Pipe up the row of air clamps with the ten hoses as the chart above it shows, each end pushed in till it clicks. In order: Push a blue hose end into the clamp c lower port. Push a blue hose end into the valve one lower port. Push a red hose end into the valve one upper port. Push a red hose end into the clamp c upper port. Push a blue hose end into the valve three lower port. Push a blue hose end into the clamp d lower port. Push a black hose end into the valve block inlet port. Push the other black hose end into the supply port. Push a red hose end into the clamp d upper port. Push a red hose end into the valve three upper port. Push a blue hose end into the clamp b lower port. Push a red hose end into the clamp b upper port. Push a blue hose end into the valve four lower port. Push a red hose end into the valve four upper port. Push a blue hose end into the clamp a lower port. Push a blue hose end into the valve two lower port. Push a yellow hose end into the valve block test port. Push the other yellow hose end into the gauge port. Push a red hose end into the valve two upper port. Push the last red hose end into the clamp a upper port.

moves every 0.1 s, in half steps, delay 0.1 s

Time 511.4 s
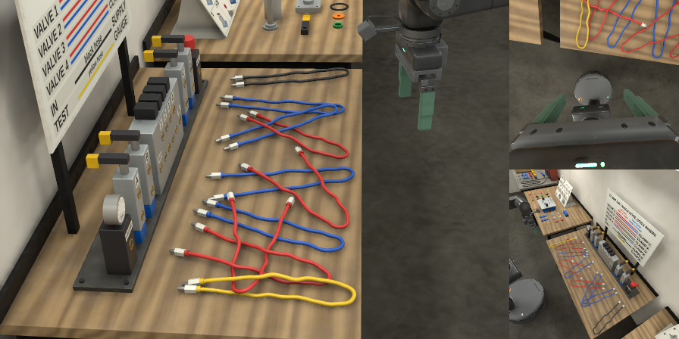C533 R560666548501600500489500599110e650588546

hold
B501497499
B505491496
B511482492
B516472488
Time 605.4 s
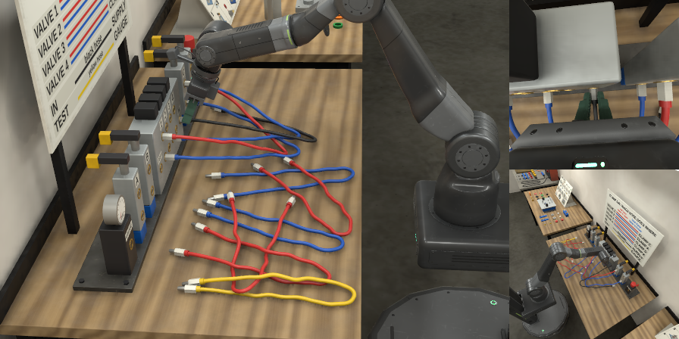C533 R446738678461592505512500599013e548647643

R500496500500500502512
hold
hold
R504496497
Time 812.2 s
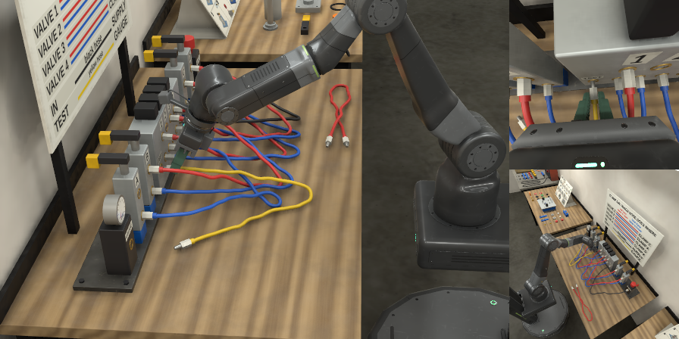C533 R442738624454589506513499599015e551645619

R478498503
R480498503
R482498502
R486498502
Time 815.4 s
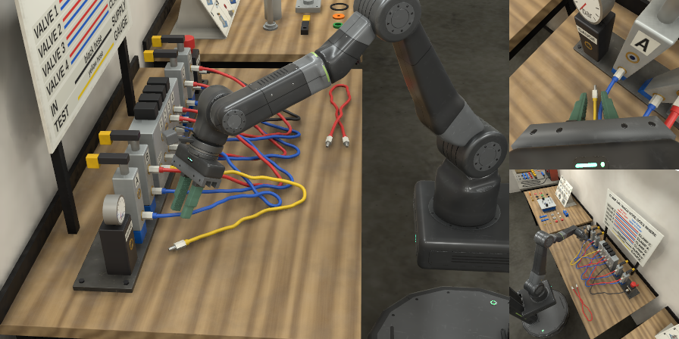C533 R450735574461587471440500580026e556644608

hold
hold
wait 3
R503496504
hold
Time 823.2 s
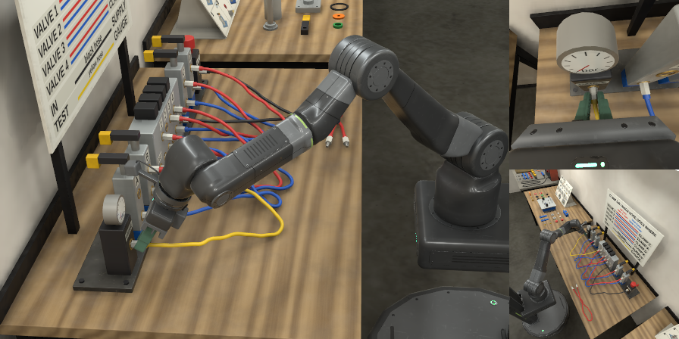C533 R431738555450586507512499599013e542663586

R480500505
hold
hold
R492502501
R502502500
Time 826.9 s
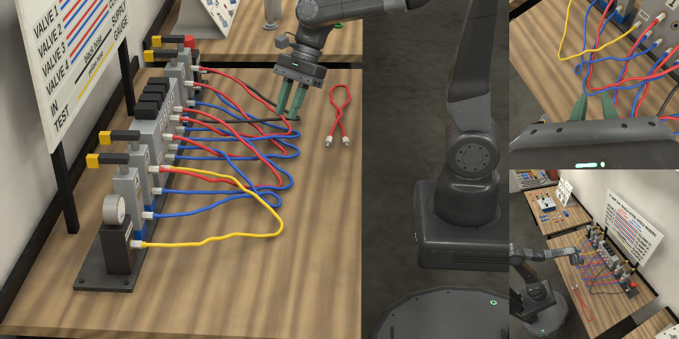C533 R510717644467586461423500564026e606627631

R568524584502474498500
R566542584502474498500
R561556575502476498500
R553562563502478498500
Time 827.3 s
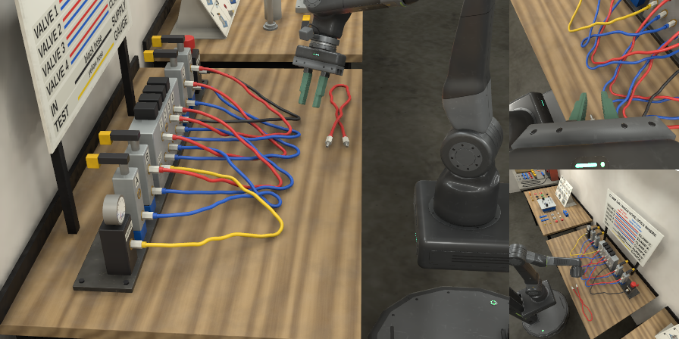C533 R524723661475586456413499549026e600627636

R543560553502482498500
R536550544502488498500
R526534529502492498500
R516522514502494498500
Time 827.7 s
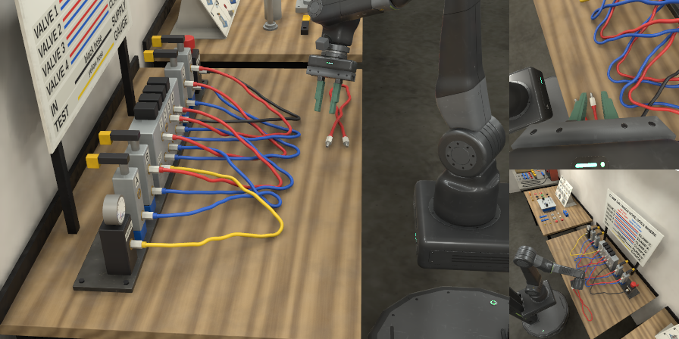C533 R533735672481586454408500539026e593629644

R509510505
R504504501
hold
hold
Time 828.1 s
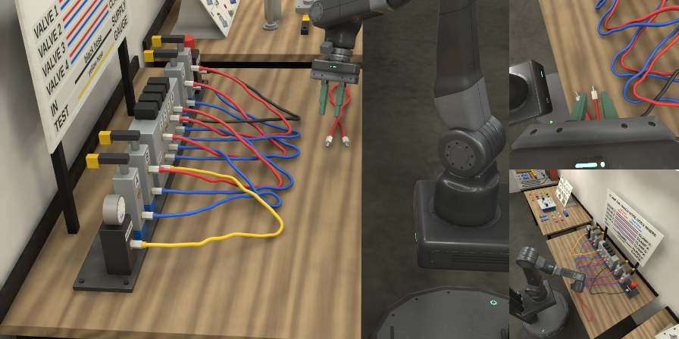C533 R534737673482587454407500537026e592629644

hold
hold
hold
R499500496
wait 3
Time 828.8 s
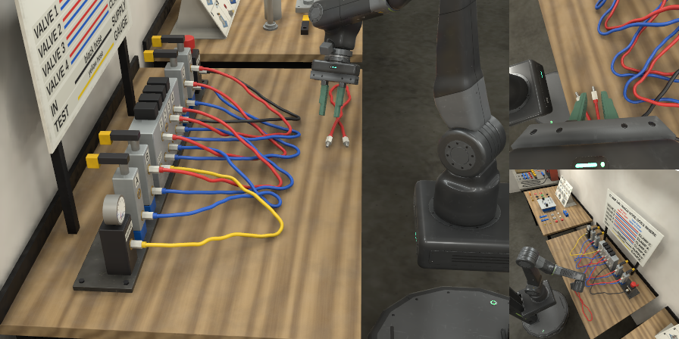C533 R534737673482587454407500537026e592629644

R500510498502498500503
R499522496504494499500
R497538496508490499500
R499550496510488499500
R499554496508490497500
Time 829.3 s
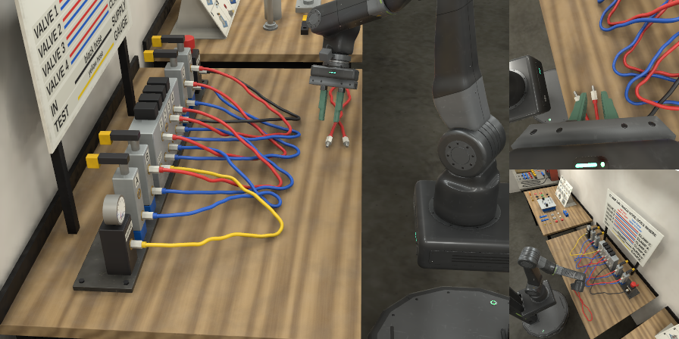C533 R534741673484588456406500533028e590630646

R499550496506494497500
R500538498
R500522498
R500510500
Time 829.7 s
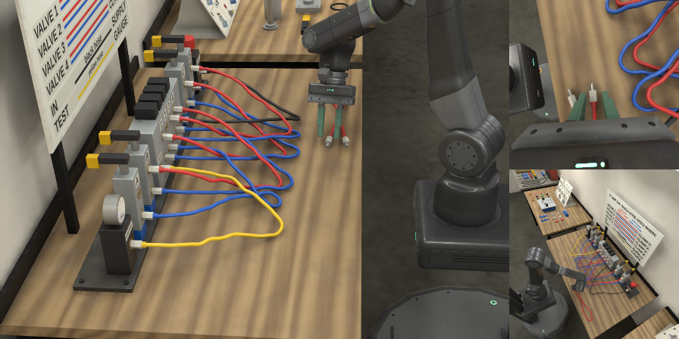C533 R533753672488590459404500528029e583632649

hold
hold
R502498498500500502471
hold
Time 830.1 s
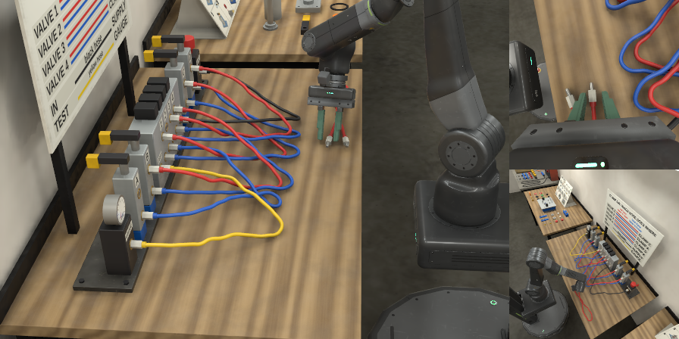C533 R533753672488590459404500528029e582632650

R500500500500500500500
R500500500
hold
hold
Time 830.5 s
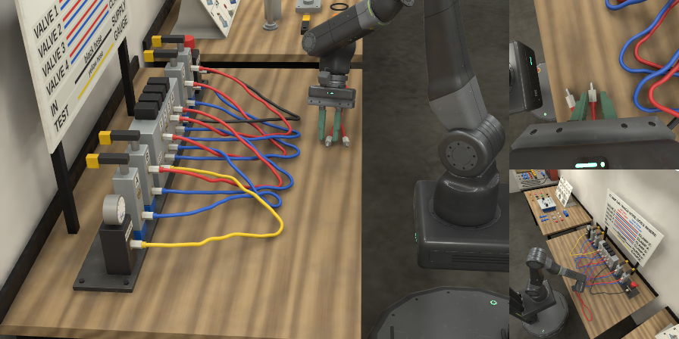C533 R533753672488590459404500528015e582632650

R502496498
R502488500
R502476502
R500460500
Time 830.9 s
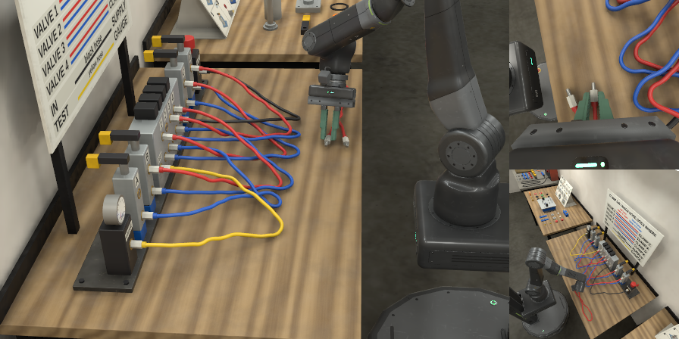C533 R533752672488590459404500528015e584631649

R500452498
R501460496
R502474498
R502486500
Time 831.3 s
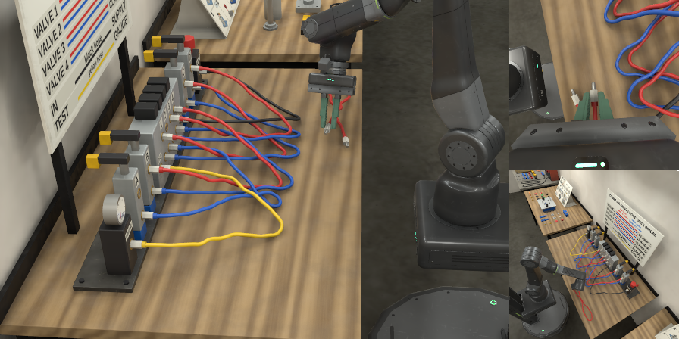C533 R534744672488590459404500528015e588630645

hold
hold
hold
R496496488
R492490473
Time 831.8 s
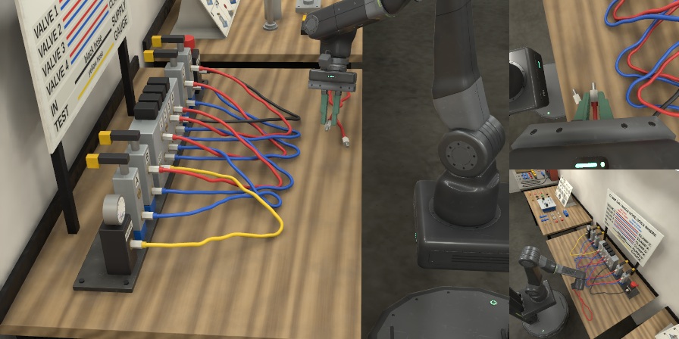C533 R534742672488590459404500528015e590629644

R488486453500502500500
R481482436
R475480417500504500500
R471476403
